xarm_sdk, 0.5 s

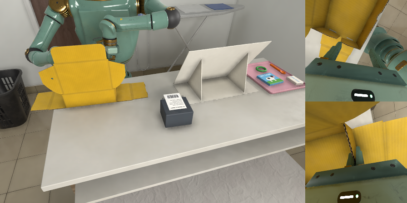R 506 -207 797, 26 2 -97, 6 -100 0, 2. L 405 15 905, 3 -12 -99, -95 -30 1, 84. Base. Camera 1351 127 1400, -78 9 -62, 12 99 -1
right.set_servo_cartesian([506.1, -206.8, 797.1, -179.9, -15.0, 3.3])
right.set_gripper_position(18)
left.set_servo_cartesian([404.7, 15.4, 904.5, 179.6, -7.1, -72.6])
left.set_gripper_position(649)
base.move(0.0, 0.0, 0.0)

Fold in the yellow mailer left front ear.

right.set_servo_cartesian([506.3, -207.3, 789.7, -179.9, -14.0, 3.4])
right.set_gripper_position(0)
left.set_servo_cartesian([409.2, 45.3, 906.7, 178.5, -10.6, -65.6])
left.set_gripper_position(509)
base.move(0.0, 0.2, 0.0)
